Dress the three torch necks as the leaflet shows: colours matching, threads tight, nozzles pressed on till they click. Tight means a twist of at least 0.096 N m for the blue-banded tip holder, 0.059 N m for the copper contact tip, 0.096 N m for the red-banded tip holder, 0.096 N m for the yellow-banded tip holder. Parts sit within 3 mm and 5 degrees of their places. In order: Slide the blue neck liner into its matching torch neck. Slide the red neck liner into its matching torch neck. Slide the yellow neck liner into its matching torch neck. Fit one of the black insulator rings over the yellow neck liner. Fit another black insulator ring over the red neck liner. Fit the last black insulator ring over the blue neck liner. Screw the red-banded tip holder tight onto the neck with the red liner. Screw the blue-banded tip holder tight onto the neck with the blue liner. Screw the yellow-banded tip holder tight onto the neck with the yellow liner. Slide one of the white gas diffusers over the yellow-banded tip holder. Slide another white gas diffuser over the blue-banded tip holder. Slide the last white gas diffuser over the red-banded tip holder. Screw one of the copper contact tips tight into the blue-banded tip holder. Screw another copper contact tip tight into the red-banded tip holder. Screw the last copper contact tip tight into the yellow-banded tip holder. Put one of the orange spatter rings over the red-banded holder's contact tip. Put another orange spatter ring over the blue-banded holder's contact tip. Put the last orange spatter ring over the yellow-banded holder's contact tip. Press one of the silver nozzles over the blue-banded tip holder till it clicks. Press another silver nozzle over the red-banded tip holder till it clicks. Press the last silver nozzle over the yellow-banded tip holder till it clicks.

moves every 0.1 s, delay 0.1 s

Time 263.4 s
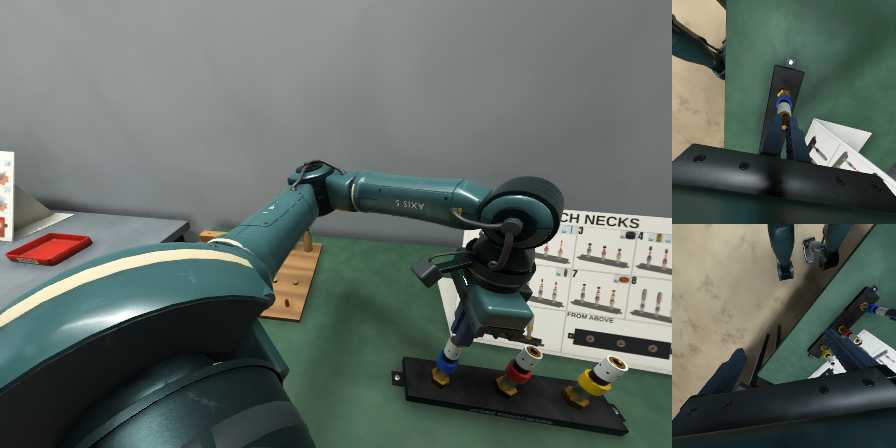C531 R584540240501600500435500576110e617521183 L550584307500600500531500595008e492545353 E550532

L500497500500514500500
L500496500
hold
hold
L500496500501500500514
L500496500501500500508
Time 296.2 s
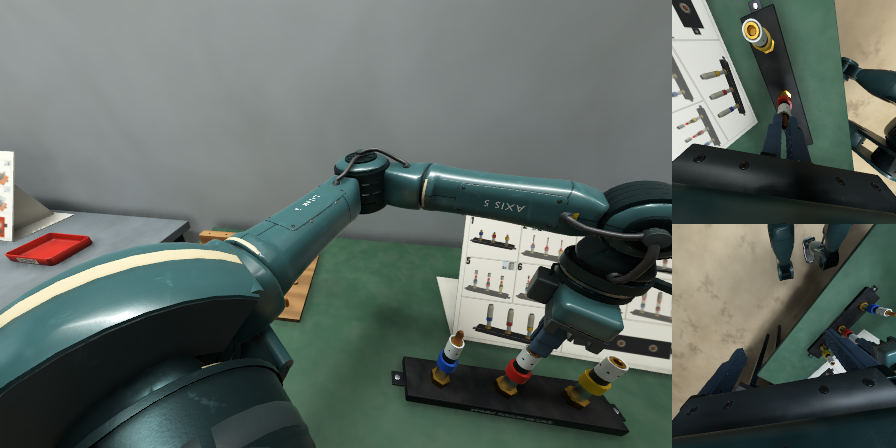C531 R584540240501600500435500576110e617520182 L577584303501600500429500429008e513536343 E550532

L499502500501556501500
L499502500501556501500
L499502500501556501500
L499502500501556501500
L499502500501556501500
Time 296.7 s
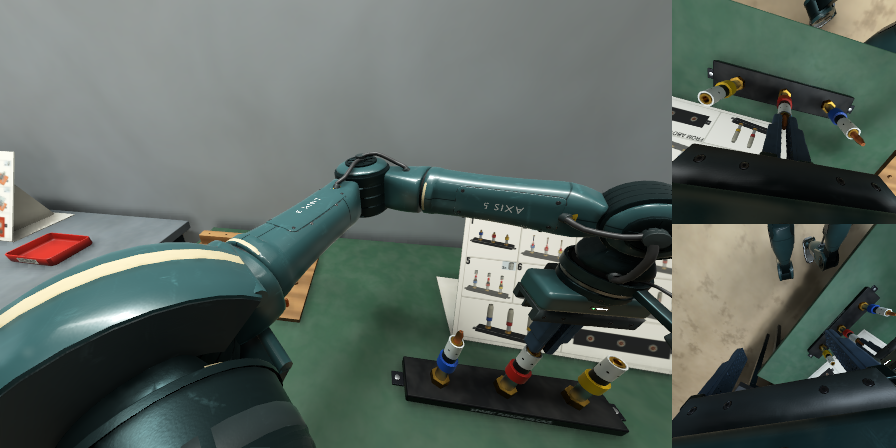C531 R584540240501600500435500576110e617520182 L577584303501600500402501521008e513538343 E550532

L499502500500556501500
L499502500500556502500
L499502500501556501500
L499502500501556501500
L499502500501556501500
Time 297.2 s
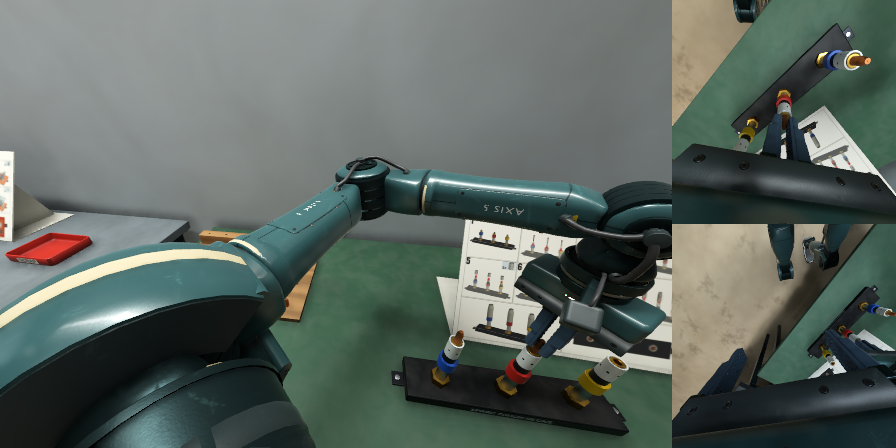C531 R584540240501600500435500576110e617520182 L577584303501600500465500593008e513540343 E550532

L499502500501553502500
L499500500501534501500
L499497500
hold
hold
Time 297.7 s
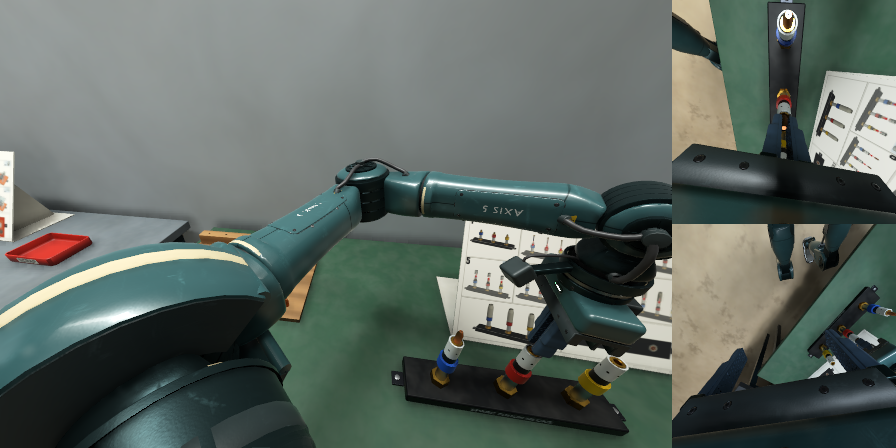C531 R584540240501600500435500576110e617520182 L577584302501600499533500595008e513540342 E550532

hold
L499497500501501501514
L499497500501501501508
hold
L500499500500500500500
L501500500500488500500
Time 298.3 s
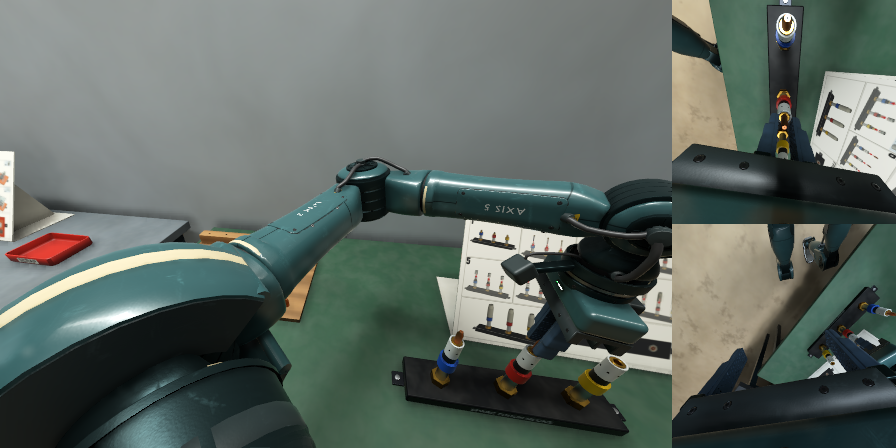C531 R584540240501600500435500576110e617520182 L577583302500600500533500594016e514540342 E550532

L500501500500466499500
L500502500500450499500
L500502500500444499500e498496501
L500502500499443500500
L500501500499443500500
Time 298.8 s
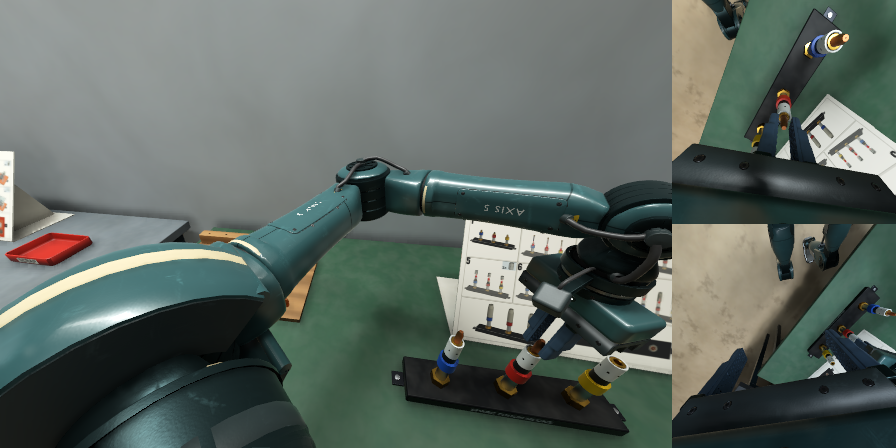C531 R584540240501600500435500576110e617520182 L577584302500600500473500596016e514539342 E550532

L500502500500444500500
L500502500500444499500
L500502500500443499500
L499501500500443499500
L500500500500444499500
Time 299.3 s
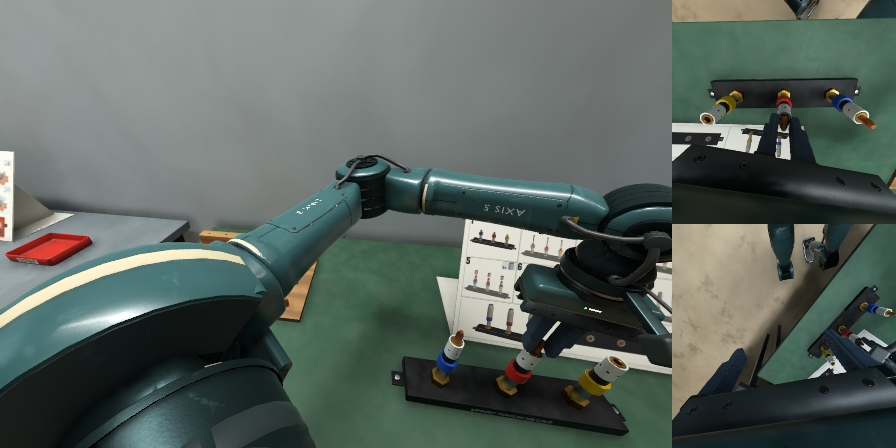C531 R584540240501600500435500576110e617520182 L577584303500600500404500527016e513538342 E550532

L500500500500444499500
L500500500499443499500
L500500500499443499500e499494500
L500500500500444500500
L500499500500444500500
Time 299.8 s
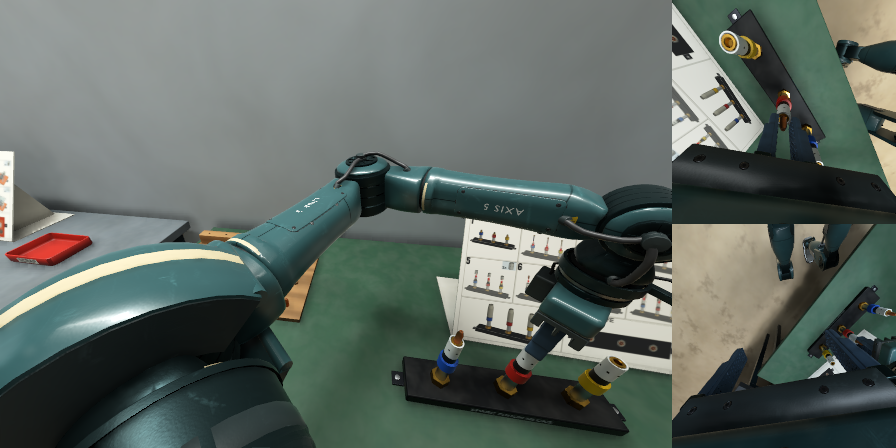C531 R584540240501600500435500576110e617520182 L577584302500600500434500425016e513536342 E550532

L500500500500444499500
L500500501500443499500
L500500500500443499500
L500500500500444499500
L500500500500444500500
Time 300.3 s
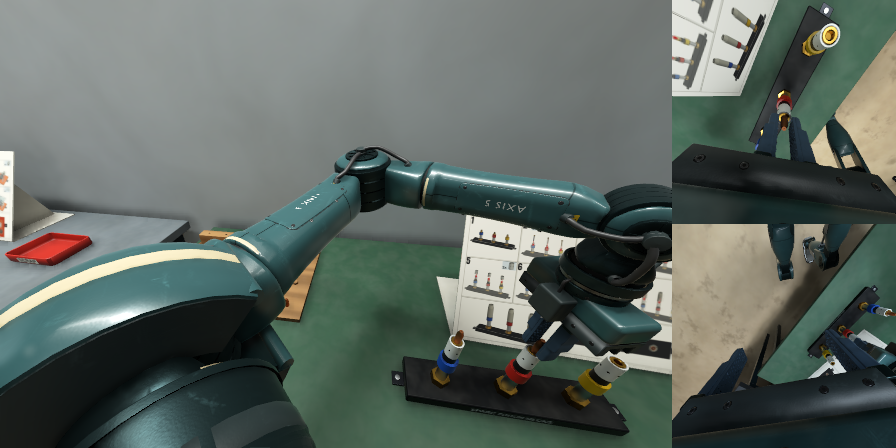C531 R584540240501600500435500576110e617520182 L577584302500600500519500402016e513535342 E550532

L500500500499443500500
L500500500500444499500
L499500500500444499500
L500500500500444500500e498492500
L500500500499443500500
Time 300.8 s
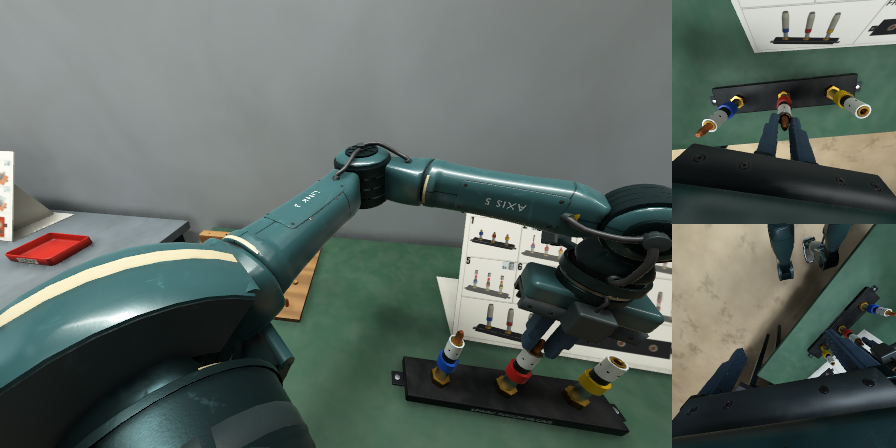C531 R584540240501600500435500576110e617520182 L577584302500600500594500465016e513534342 E550532

L500500500500443500500
L500500500500444499500
L500500500500457499500
L500500500500478500500
hold
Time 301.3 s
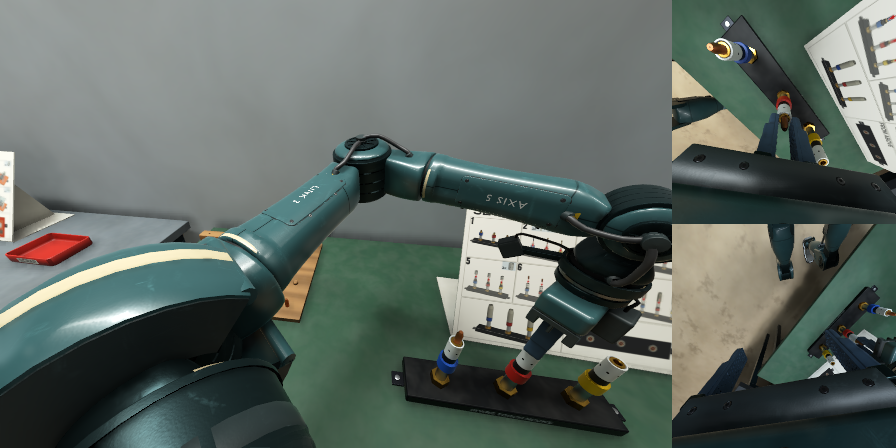C531 R584540240501600500435500576110e617520182 L577585302500600500581500559016e512531342 E550532

L500500500
L500500500500500500484
hold
hold
hold
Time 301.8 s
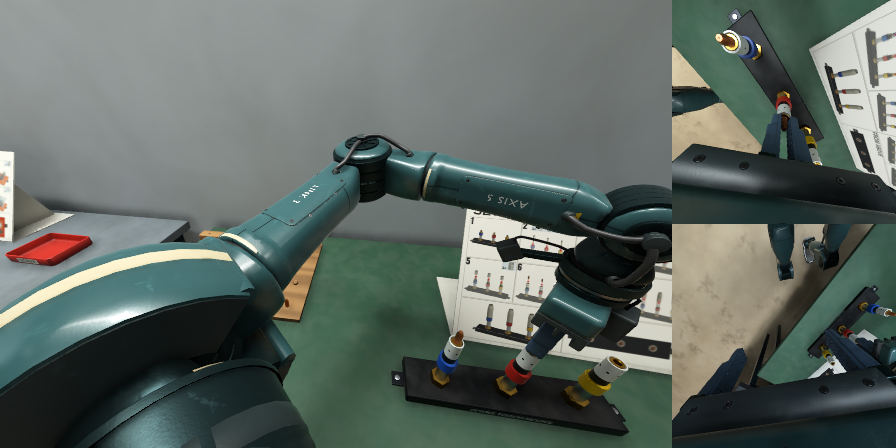C531 R584540240501600500435500576110e617520182 L577585302500600500579500561009e512531342 E550532

hold
hold
L499500500500523500500
L499500500500546501500
L499500500500556501500
L499500499500557501500
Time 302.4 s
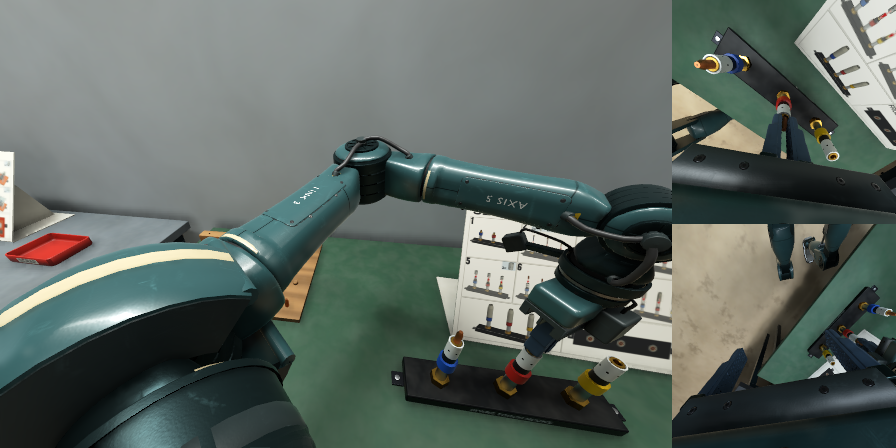C531 R584540240501600500435500576110e617520182 L577585303500600500597500525008e512531342 E550532

L499500499500557500500
L499500499500557501500
L499500499500557501500
L499500499500558501500
L499500499500557501500
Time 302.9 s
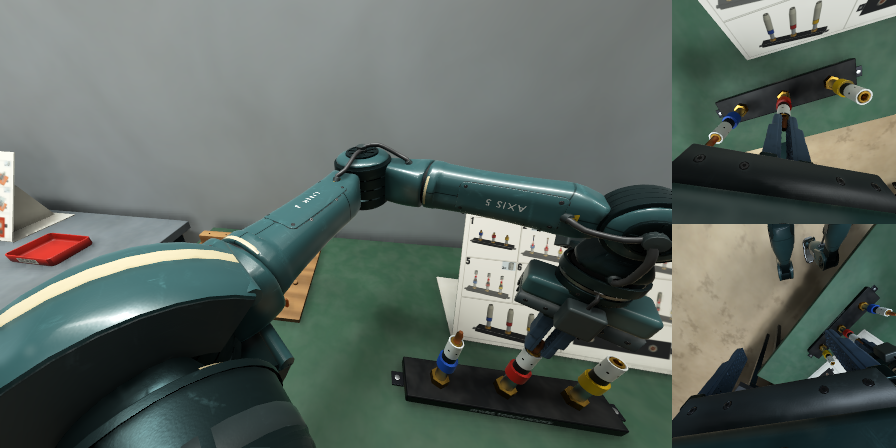C531 R584540240501600500435500576110e617520182 L577585302500600500572500431008e513534342 E550532

L499500500500558501500
L499500500500558501500
L498500500501557501500
L499500500501557501500
L499500500501557501500
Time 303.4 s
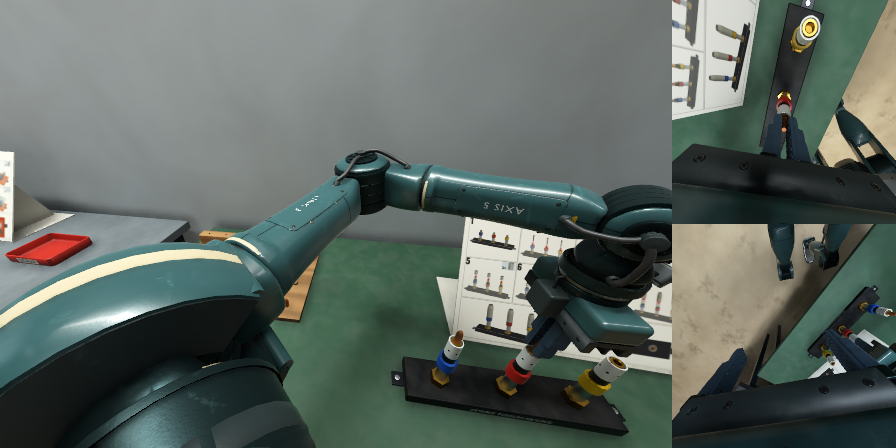C531 R584540240501600500435500576110e617520182 L577585302500600500468500405008e513537342 E550532

L499500500501557501500
L499500500501557501500
L499500500501556501500
L499500500501556501500
L499500500501557501500
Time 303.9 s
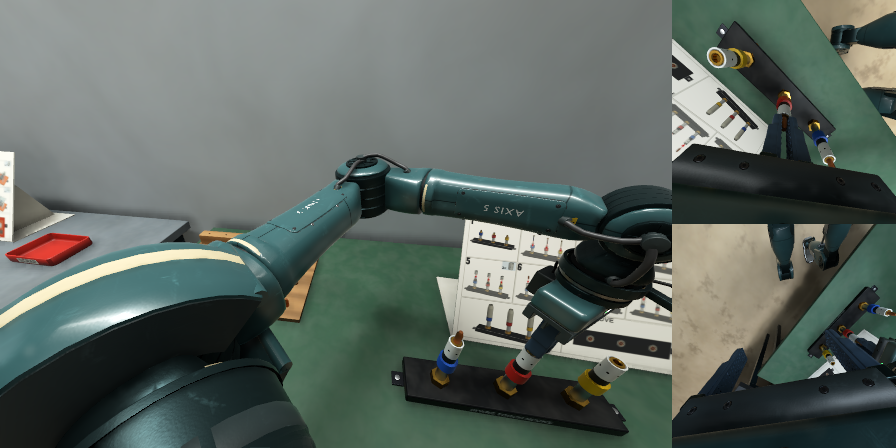C531 R584540240501600500435500576110e617520182 L577585302500600500406500467008e513538342 E550532

L499500500501557501500
L499500500500556501500
L499500500500556501500
L499500500500556501500
L500500500500557501500e500499500
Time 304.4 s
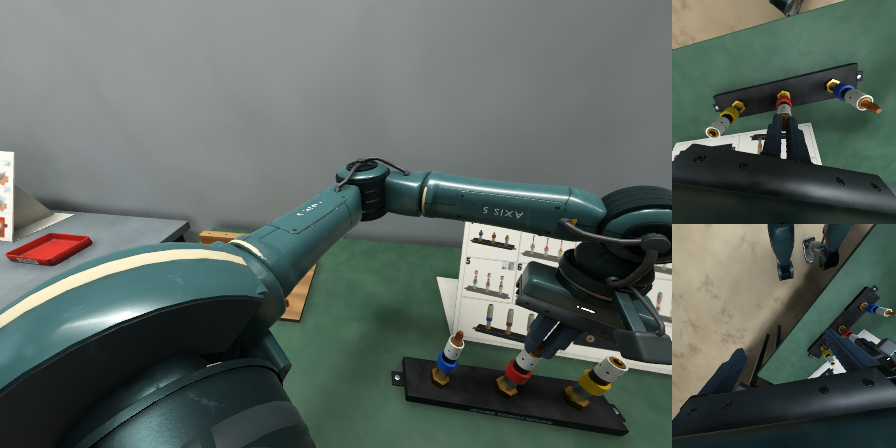C531 R584540240501600500435500576110e617520182 L577585302500600500423500563008e513540342 E550532

L500500500500557501500
L500500500501556501500
L500500500501556501500
L500500500501553501514
L500500500500534500508
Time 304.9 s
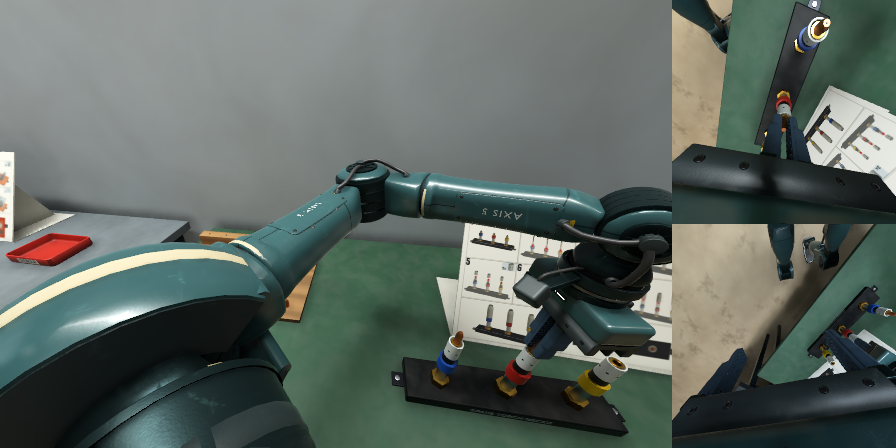C531 R584541240501600500435500576110e617521182 L577585302500600500513500599008e513541342 E550532

L500500499500513500500
hold
hold
hold
L500500501500477500500
L500499501500455500500
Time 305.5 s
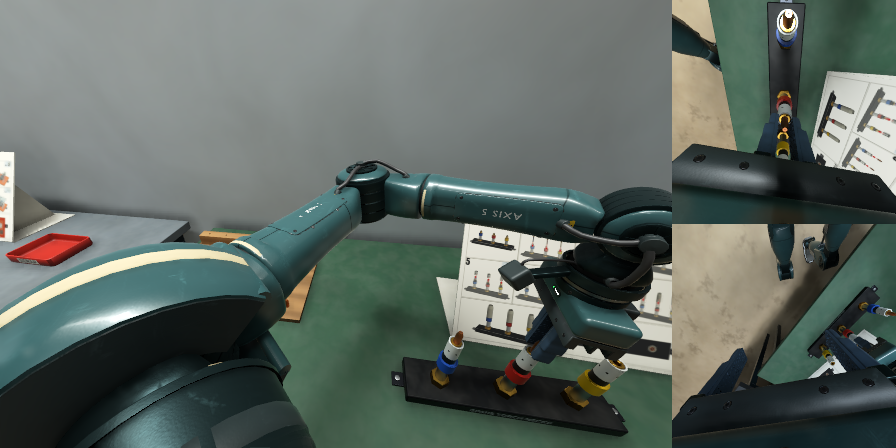C531 R584541240501600500435500576110e617521182 L577585302500600500533500594016e513541342 E550532

L500499500500445500500
L500500500500444499500
L500500500500443499500
L500500500500443499500
L500500500500444500500e499494500
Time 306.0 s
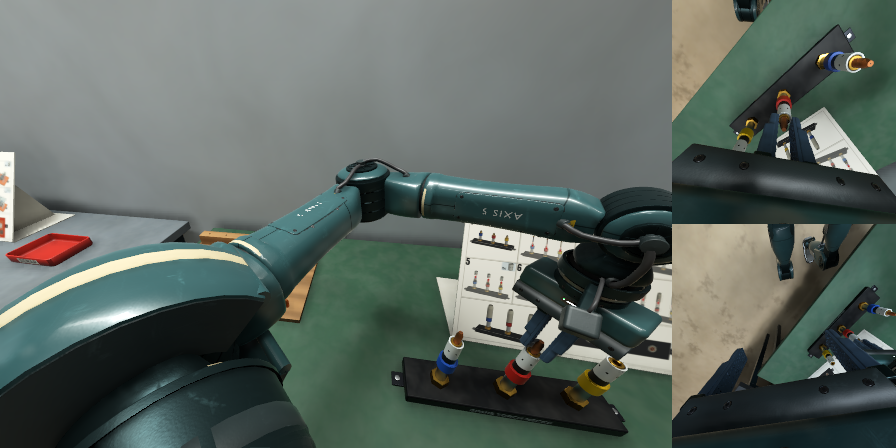C531 R584541240501600500435500576110e617521182 L577585303500600500445500583016e513540342 E550532

L500500500500444500500
L500499500500443499500
L500500500499443499500
L500500500499444499500
L500500500500444499500
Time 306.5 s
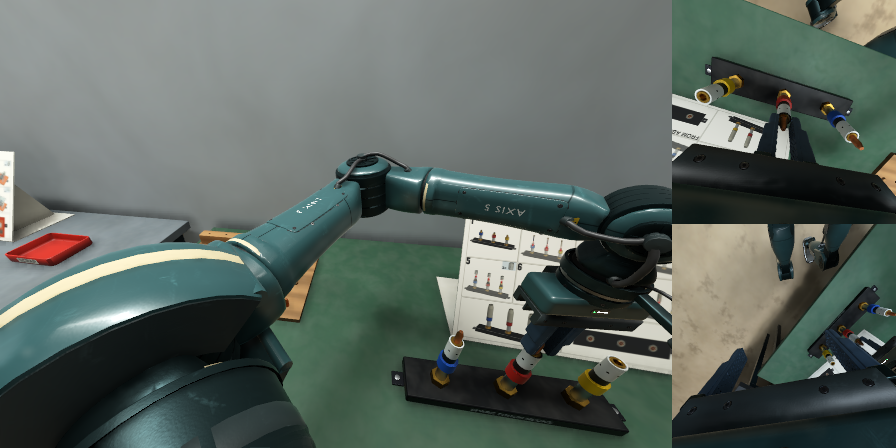C531 R584540240501600500435500576110e617520182 L577585302500600500401500486016e513538342 E550532

L500500500500443499500
L500500500500443499500
L499500501500444500500
L500500500500444500500
L500500500500444500500
